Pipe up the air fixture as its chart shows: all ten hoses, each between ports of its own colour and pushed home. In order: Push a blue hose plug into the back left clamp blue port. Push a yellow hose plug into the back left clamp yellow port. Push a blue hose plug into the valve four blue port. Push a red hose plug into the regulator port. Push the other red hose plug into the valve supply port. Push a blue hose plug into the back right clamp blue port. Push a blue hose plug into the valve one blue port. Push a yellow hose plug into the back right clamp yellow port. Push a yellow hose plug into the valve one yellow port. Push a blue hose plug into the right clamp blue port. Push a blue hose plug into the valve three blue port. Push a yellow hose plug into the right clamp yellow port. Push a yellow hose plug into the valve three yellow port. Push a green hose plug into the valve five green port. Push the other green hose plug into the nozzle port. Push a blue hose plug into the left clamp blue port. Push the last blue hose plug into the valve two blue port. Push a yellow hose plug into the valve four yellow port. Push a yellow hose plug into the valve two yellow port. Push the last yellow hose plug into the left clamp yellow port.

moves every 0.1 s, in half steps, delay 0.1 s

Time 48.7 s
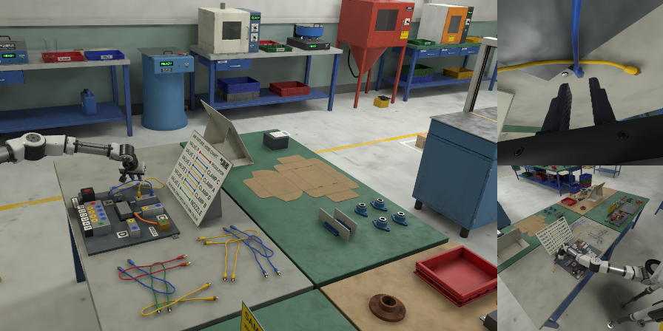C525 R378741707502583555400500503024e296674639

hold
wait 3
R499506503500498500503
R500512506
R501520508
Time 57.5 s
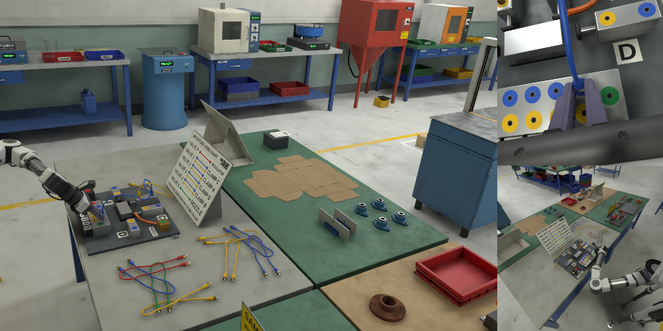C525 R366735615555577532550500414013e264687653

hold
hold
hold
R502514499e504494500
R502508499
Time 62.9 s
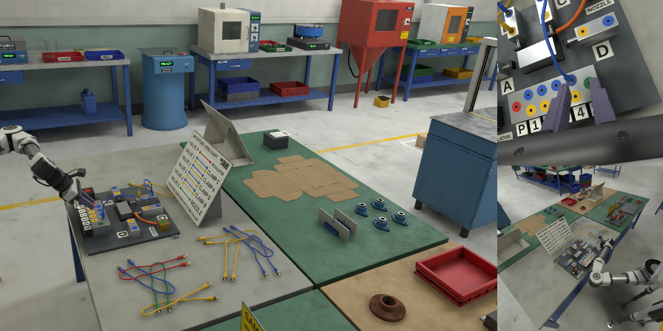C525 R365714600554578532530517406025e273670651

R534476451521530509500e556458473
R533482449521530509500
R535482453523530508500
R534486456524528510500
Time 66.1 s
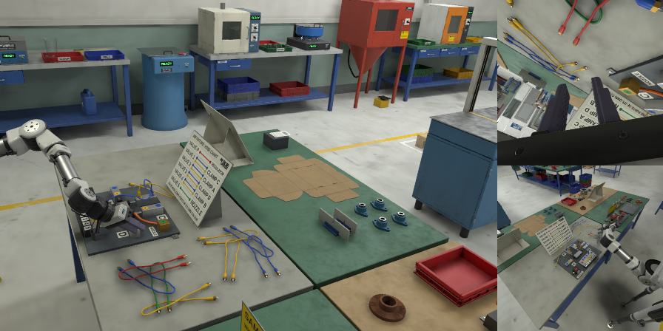C525 R418713561565567535425552541030e320647602

R536508487525526509500
R534510488526524511500
R533512486526524511500
R531516487528526510500
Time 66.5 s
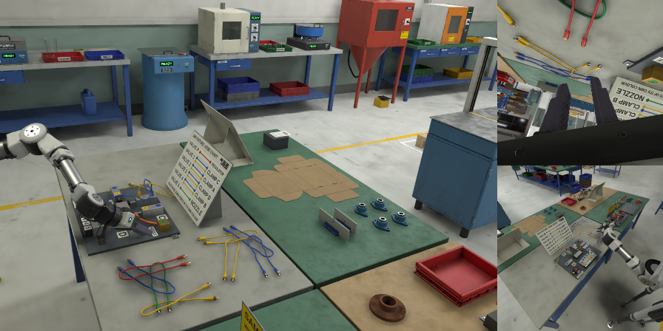C525 R426716558567565536432534564027e324648596

R533520491527526508500
R536522492527524508500
R537526491525524509500
R540534492526524511504e514524462
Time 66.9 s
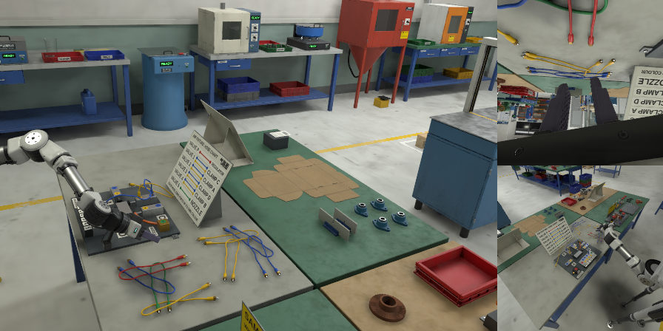C525 R433720556568563536441518579027e327653590

R546544496526524511500
R552554500525522509500
R555574507518516506500
R553586513510508502497
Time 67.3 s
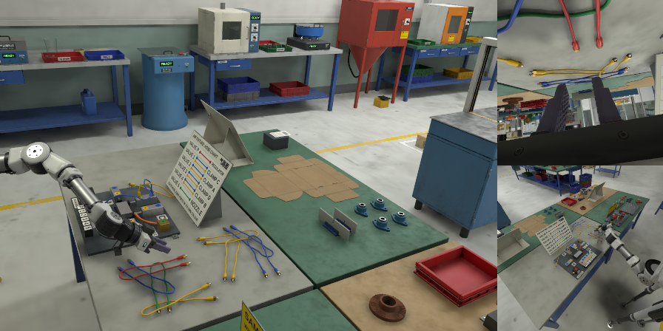C525 R443731556569562537453501588031e330663581

R537578515e508584473
R520556511
R510528509
hold
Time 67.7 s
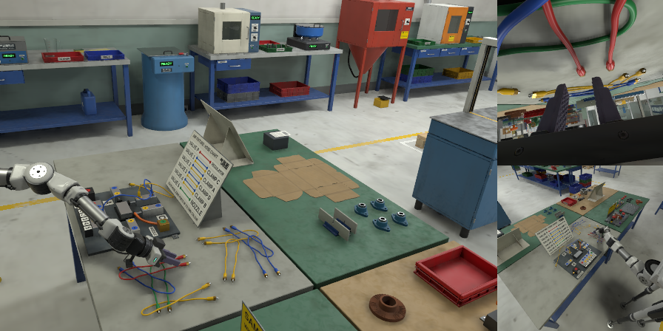C525 R448743559570562537454499589028e331676576

hold
hold
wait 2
R503502503500500500494
R507506506500502500500
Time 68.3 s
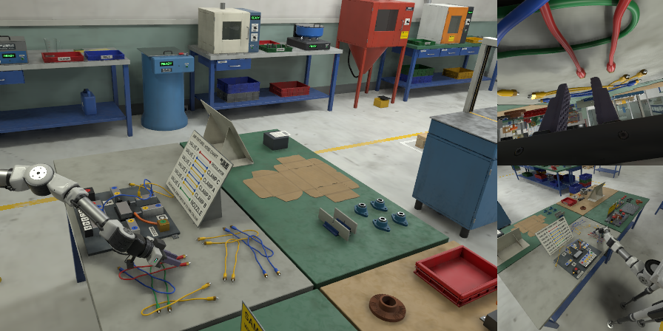C525 R448743559570561537454500589028e331676576

R510512509
R513512510500504500504
R515514509
R516518508
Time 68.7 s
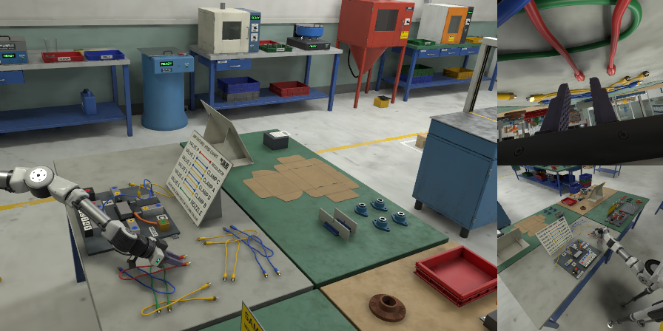C525 R451745561570562536455499589022e331679575

R518520506
R516516508
R511512506
R507510506
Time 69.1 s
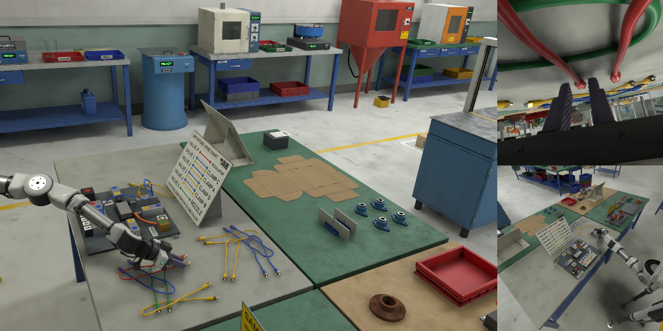C525 R454749563570562536455499589022e331685570

hold
hold
R503504501500500500479
hold
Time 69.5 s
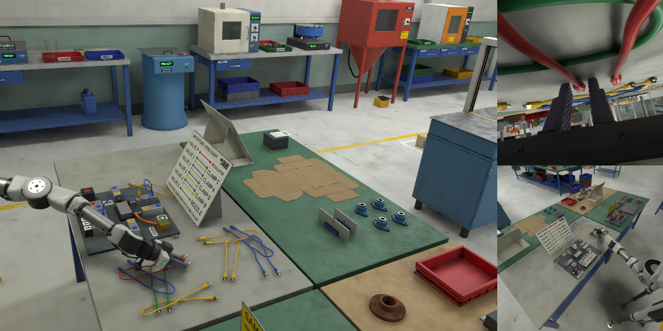C525 R454749563571561535456500590022e331685569

hold
R501504502500500500500
hold
hold
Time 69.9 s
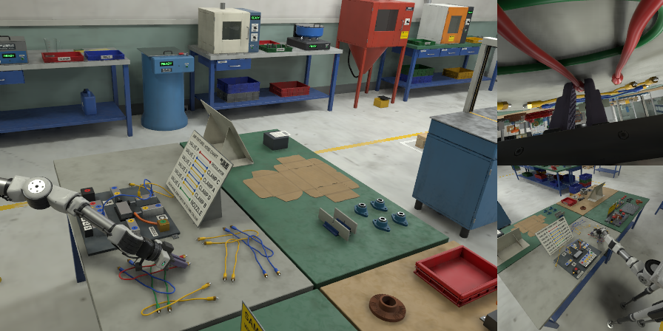C525 R455749563571561535456500590013e331685569

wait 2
R496482502
R493454499
R488418496
R480400493
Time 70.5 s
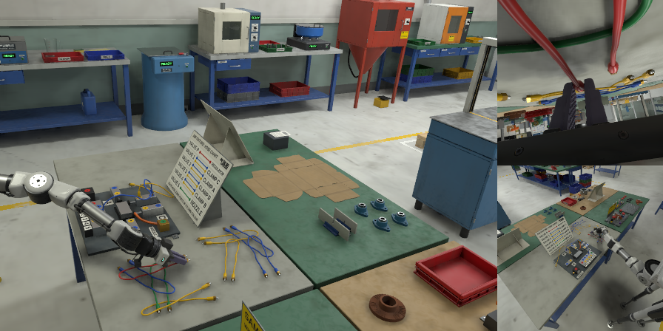C525 R453738562571561535456500590013e331678575

R472394494497498499500e495408550
R465396493496496495500e489408548
R461398495492492492500e484414546
R459400495489488489500e480424541
